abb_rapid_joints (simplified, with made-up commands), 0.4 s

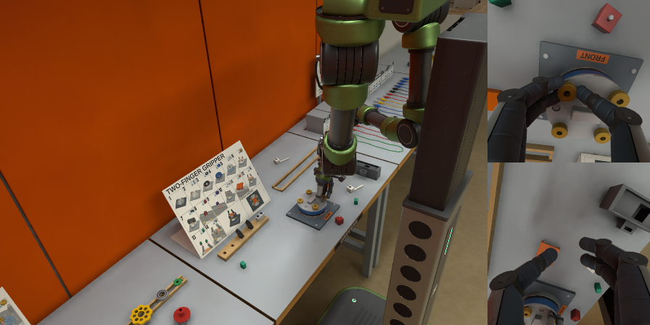R joints 32 -18 102 38 -68 108, 362 -321 921, 0 0 -100, -86 -51 0, 27, tips 0 -23 146, 12 21 146, -12 22 146. L joints -59 13 60 -17 -109 -27, 302 -87 873, -1 -1 -100, -8 100 -1, 14, tips 0 16 145, 12 -14 146, -12 -16 146. Torso joints 844. Base. Camera -292 983 1883, 57 -60 -56, -76 -64 -10
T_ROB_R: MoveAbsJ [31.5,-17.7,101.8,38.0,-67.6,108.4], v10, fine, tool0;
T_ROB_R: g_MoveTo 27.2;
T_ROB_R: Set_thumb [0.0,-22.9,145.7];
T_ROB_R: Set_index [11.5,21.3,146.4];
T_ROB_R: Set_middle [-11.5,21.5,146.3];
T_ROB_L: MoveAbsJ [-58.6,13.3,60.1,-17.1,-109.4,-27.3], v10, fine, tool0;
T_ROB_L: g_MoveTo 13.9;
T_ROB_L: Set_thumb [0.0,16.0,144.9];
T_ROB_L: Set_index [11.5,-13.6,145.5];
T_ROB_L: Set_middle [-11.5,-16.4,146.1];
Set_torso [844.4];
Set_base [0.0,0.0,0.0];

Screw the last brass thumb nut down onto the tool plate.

T_ROB_R: MoveAbsJ [31.6,-17.7,101.7,38.0,-67.6,108.4], v10, fine, tool0;
T_ROB_R: g_MoveTo 26.9;
T_ROB_R: Set_thumb [0.0,-22.2,145.6];
T_ROB_R: Set_index [11.5,21.1,146.7];
T_ROB_R: Set_middle [-11.5,21.3,146.2];
T_ROB_L: MoveAbsJ [-64.3,3.4,73.0,-39.6,-83.8,-76.7], v300, fine, tool0;
T_ROB_L: g_MoveTo 0.0;
T_ROB_L: Set_thumb [0.0,7.1,141.7];
T_ROB_L: Set_index [11.5,-10.4,144.5];
T_ROB_L: Set_middle [-11.5,-9.7,143.9];
Set_base [0.1,0.0,0.0];
